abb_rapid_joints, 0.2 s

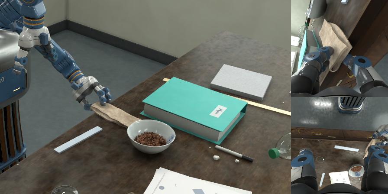R joints -13 26 -8 95 -19 62 -75, 486 -174 1169, 0 0 -100, 0 100 0, 115, tips 0 -72 116, 15 70 117, -15 70 117. L joints -49 96 -53 121 5 -64 82, 532 108 907, 86 -8 -50, -46 -51 -72, 17, tips 0 12 115, 16 -21 120, -15 -35 118. Torso joints 290. Camera 1430 -1161 1833, -42 76 -49, 84 53 10
T_ROB_R: MoveAbsJ [-13.0,26.2,-7.8,95.4,-18.7,62.1,-74.7], vmax, fine, tool0;
T_ROB_R: g_MoveTo 114.6;
T_ROB_R: Set_thumb [0.0,-71.6,115.8];
T_ROB_R: Set_index [15.3,70.5,117.4];
T_ROB_R: Set_middle [-15.3,70.5,117.4];
T_ROB_L: MoveAbsJ [-49.0,95.6,-52.8,120.7,5.1,-63.7,81.8], vmax, fine, tool0;
T_ROB_L: g_MoveTo 17.1;
T_ROB_L: Set_thumb [0.0,11.7,115.1];
T_ROB_L: Set_index [15.6,-20.6,120.1];
T_ROB_L: Set_middle [-15.1,-35.5,117.7];
Set_torso [290.0];

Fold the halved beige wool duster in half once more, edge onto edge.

T_ROB_L: g_MoveTo 10.8;
T_ROB_L: Set_thumb [0.0,8.0,113.9];
T_ROB_L: Set_index [15.6,-14.6,120.1];
T_ROB_L: Set_middle [-15.1,-36.1,117.7];
